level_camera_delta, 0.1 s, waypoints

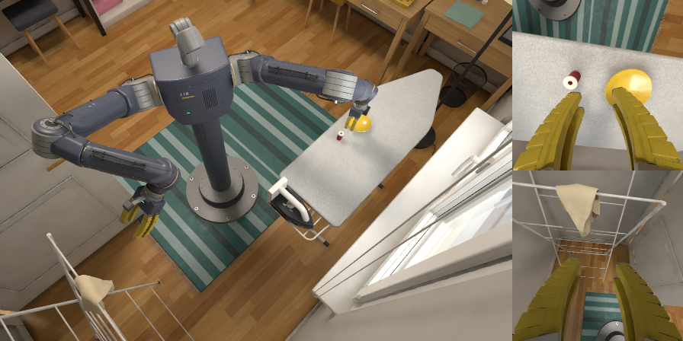R -424 1109 323, -54 66 -52, -70 0 72, 57. L 457 1415 939, 1 100 0, 52 0 86, 50. Camera 2391, -1 90 43, 100 1 0

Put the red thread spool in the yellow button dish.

R500500500500500500498 L469501476501500500514
